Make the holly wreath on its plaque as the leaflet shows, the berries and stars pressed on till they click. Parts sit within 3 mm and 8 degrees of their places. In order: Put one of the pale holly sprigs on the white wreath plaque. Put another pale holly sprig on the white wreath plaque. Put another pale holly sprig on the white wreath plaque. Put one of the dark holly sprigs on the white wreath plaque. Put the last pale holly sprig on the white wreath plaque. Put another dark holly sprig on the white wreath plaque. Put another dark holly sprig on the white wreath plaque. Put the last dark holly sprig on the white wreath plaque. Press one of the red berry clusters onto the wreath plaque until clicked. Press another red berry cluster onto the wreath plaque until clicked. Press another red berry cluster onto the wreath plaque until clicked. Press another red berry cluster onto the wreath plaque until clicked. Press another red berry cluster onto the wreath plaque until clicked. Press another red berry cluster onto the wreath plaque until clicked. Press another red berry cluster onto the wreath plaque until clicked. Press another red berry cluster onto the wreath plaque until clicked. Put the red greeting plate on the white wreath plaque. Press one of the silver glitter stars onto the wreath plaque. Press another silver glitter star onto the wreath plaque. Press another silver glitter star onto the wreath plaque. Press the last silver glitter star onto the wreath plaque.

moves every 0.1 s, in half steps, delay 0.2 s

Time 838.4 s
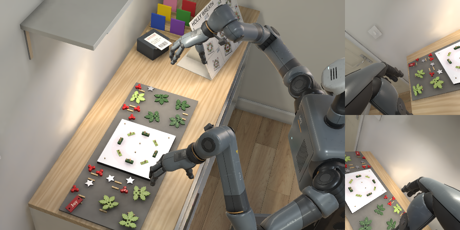C548 R535787579501600500400501502096t517487622i529606624m506607625r482607621e619791628 L521801462501600500600499501096t517513622i529394623m506393625r482393621e586823418

hold
B505500495
B517500482
R497502503 B532499464
L489506507 B545498449
B553497441
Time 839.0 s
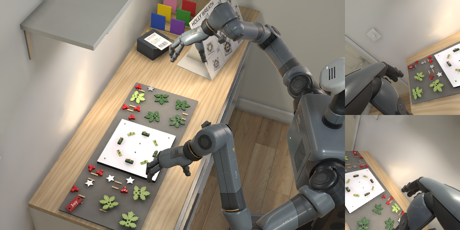C548 R534786586500600500400500507096t517487622i529606624m506607625r482607621e618791630 L513800469501600500600499496096t517513622i529394623m506393625r482393621e575823422

R495504506 B553497442
B547498450
B536499463
B521499478
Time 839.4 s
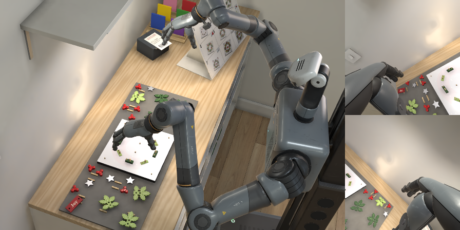C548 R526787608501600500403501523096t517487622i529606624m506607625r482607621e618792637 L488801496502600499598498480096t517513622i529394623m506393625r482393621e547823437

L505496493
R505494493
hold
L501500497
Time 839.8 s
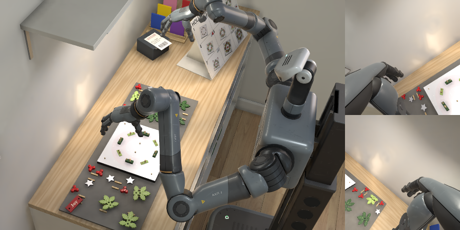C548 R525787616501600500404501528096t517487622i529606623m506607625r482607621e618791641 L480801506501600499597498475096t517513622i529394623m506393625r482393621e532823447

R497504504
hold
hold
hold
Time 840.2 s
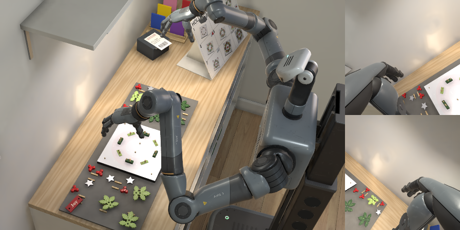C548 R525787616501600500404501528096t517487622i529606623m506607625r482607621e618792641 L480801506501600499597498475096t517513622i529394623m506393625r482393621e532823446

hold
hold
hold
Lm500512501r501507501
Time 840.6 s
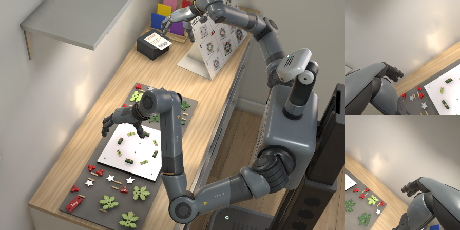C548 R525787616501600500404501528096t517487622i529606623m506607625r482607621e618791641 L481801505501600499597499475096t517513622i529394623m506393625r482393621e532823446

Lm500543489r503532498
Li500501500m500559465r505561475
Lm500546455r504558450
Lm500522464r502534452
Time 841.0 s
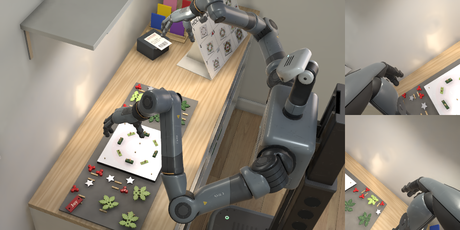C548 R525787616501600500404501528096t517487622i529606623m506607625r482607621e618791641 L481801506501600499597499475082t517513622i529394624m506434614r485426618e532823446

Lm500506484
Lm500502493r500501491
Lm500501495r500500495
hold
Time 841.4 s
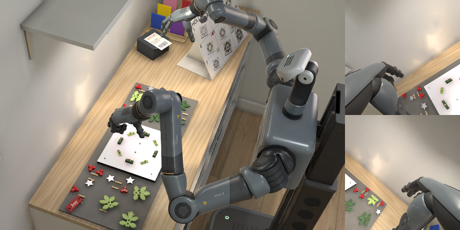C548 R525787616501600500404501528096t517487622i529606624m506607625r482607621e618791641 L481801506501600499597499475071t517513622i529395624m506456578r487460571e532823446

Rm500488501r501494501
Rm500457489r503467498
Ri500499500m500441465r505439475
Rm500454455r504444454
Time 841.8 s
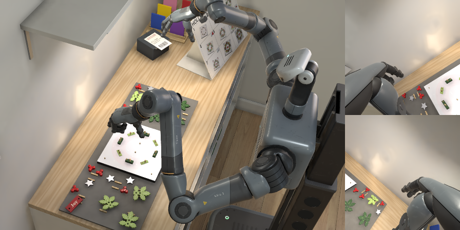C548 R525787616501600500404501528095t517487622i529606623m506592625r483597622e618791641 L481801506501600499597499475071t517513622i529395624m506456575r487460567e532823446

Rm500478464r502467450
Rr500491471
Rm500498493
Rm500499496r500500495
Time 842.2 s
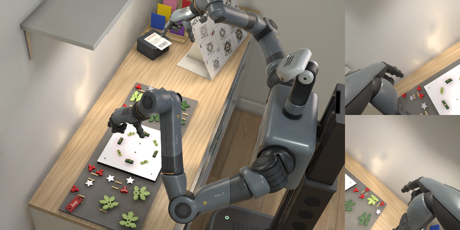C548 R525787616501600500404501528071t517487622i529605624m506545579r487540572e618791641 L481801506501600499597499475071t517513622i529395624m506456575r487460567e532823446

R500502500t500505501i499490501 L500502500t500495501i499510501
R500506500t500510502i499485501 L499506498t500490502i499515501e502498490
R496514500500496500500t500511501i499484497m500500499 L499516494500496500500t500489501i499516497e505496475
R488528499499488498500t500511500i499487490 L496530484499486503500t500489500i499513490e513502460
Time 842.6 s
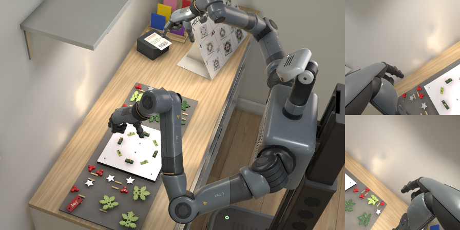C548 R525787616501600500404501528062t517492623i528596625m506544576r487540567e618792641 L481801506501600499597499475061t517508623i528404625m506456575r487460567e532823445

R477544494501478497500t500511495i499488485 L490548471498476505500t500489495i499513485e520498443
R464556491501468497500t500513488i500496493 L486562460498468505500t500487488i500504493e526488424
R456568489500462496500t500512485i500496493 L483574450498462505500t500488485i500504493e530482422
R454576490500460496500t500511496i499495499m500500499r500500499 L483584448496460506500t500489496i499505499r500499499e531498442
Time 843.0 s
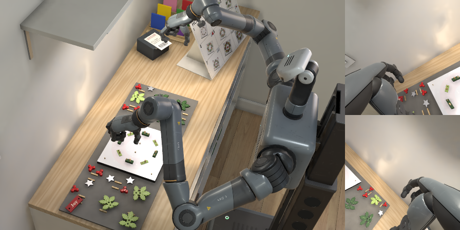C548 R521796615503600500401502513038t517507619i527580612m506544575r487540567e617796641 L479811500498600498600501491037t517493619i527421612m506456575r487460567e536822433

R453584492501460497500t500497502i500499498m500500501r500499500 L481590449496458505500t500503502i500501498e529518465
R453588495503460496500t500501497i500500499m500500501r500499500 L480592452496458505500t500500497i500500499
R453592497503460496500t501507496i500494498m500500499r500500499 L480594452494458505500t501493496i500506498m500500499r500500499
R455596491501460497500t500499497i500500499m500500499r500501500 L480596452494458505500t500501497i500500499m500500501r500500501
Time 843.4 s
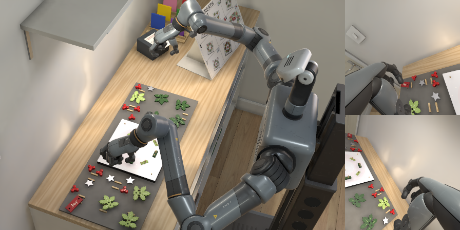C548 R512812613505600502401506486031t517513615i527577610m506544575r487540567e612803640 L475827490496600495598505519030t517487615i527423610m506456575r487459566e541822425

R458598488501460497500t500501499i500498499 L481592454494460505500t500500497
R454596490504460498500t499497498i500504500m500500501r500500501 L483584457493460504500m500500501
R452594493504460498500t500499497 L483574462493464504500i500498500e504518512
R455592496504460498500t500499498 L485566472495472503500e501514511
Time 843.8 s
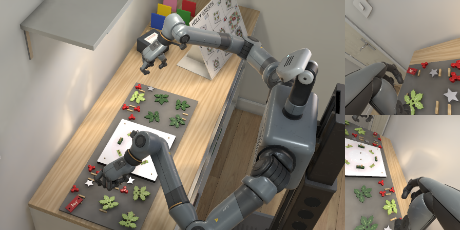C548 R502835611507600506412509453028t517516610i527576609m506544574r487541567e602814635 L471850478495599488585510551029t517485609i527423609m506456575r487459567e546831424

R457586495504460498500 L492550479496480502500
R457576491504460500500 L497534490
R461566490504464500500 L501518497
R470558495504472500500
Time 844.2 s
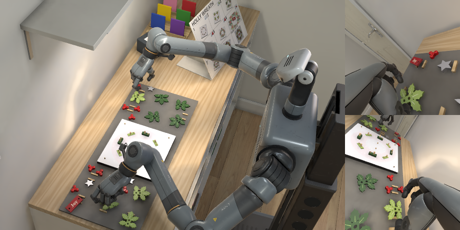C548 R493854610507599510430512429030t517515608i527578609m506544575r487540567e590819627 L469861473496599485576513563029t518485608i527422609m506456575r487459567e547834426

R481546498503482501500
R491530500503492501500
R498516501
L500500500
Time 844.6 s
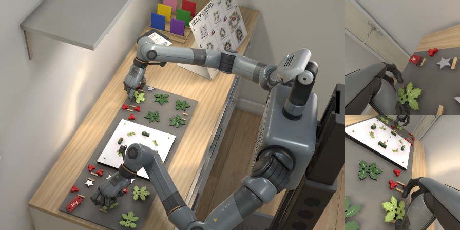C548 R489865609506599513442514420030t517515608i527578609m506544575r487540567e584821622 L469862473496599485577513563029t518485608i527422609m506456575r487459567e547834426

hold
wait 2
R502502499 L504502498
R502506499498500501500 L506506495
R502510499 L506510495
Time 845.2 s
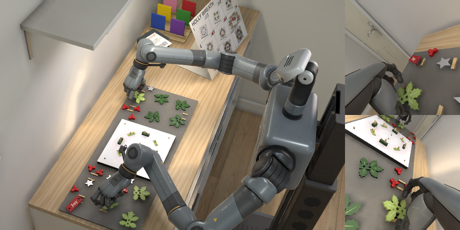C548 R489866609505599514442514420030t517515608i527578609m506544575r487540567e584821622 L469862473496599485577513563029t518485608i527422609m506456575r487459567e547834426

R500512500 L505510497
R500514500 L503512501
R502512499 L502512499
R501508497 L500510500500498500500
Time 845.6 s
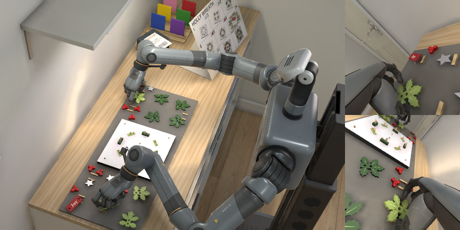C548 R489868609505599513442514420030t517515608i527578609m506544575r487540567e584822622 L470864473496599485577513563029t518485608i527422609m506456575r487459567e548835425

R502506499
L501502502
hold
hold
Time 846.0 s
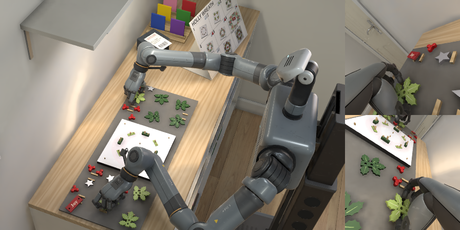C548 R489870609505599513442514420030t517515608i527578609m506544575r487540567e585823622 L470866473496599485576513564029t518485608i527422609m506456575r487459567e548836426

hold
hold
Rt500503500i500497500 Lt500497500i500503500
Rt500505500i500495500 Lt500495500i500505500
hold
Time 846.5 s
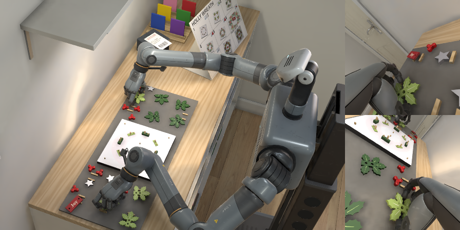C548 R489870609505599513442514420030t517515608i527578609m506544575r487540567e585823622 L470866473496599485576513564029t518485608i527422609m506456575r487459567e548836426

Rt500504500i500495500 Lt500496500i500505500
Rt500499500i500499500 Lt500501500i500501500
Rt500501499i500498499m500500499r500500499 Lt500498499i500503499m500500498r500500499
Rt501504499i500496499m500500497r500500497 Lt500496499i499505498m500500497r500500497
Rt501506498i500495498 Lt501494499
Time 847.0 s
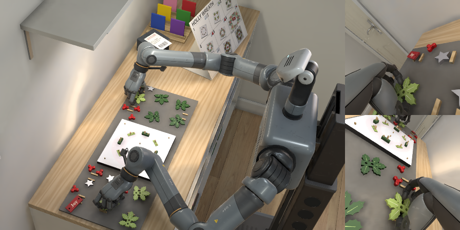C548 R489870609505599513442514420024t517518608i526573609m506544575r487540567e585823622 L470866473496599485576513564024t517482608i526427609m506456575r487459567e548836426

Rm500500497r500500497 Lt501493499i500506498m500500497r500500497
Rt500507498i499493498m500500497r500500497 L500498500m500500497r500500497
Rt500506499m500500497r500500497 L502486499m500500497r500500497
Rm500500497r500500497 L505472504i500507498m500500497r500500497
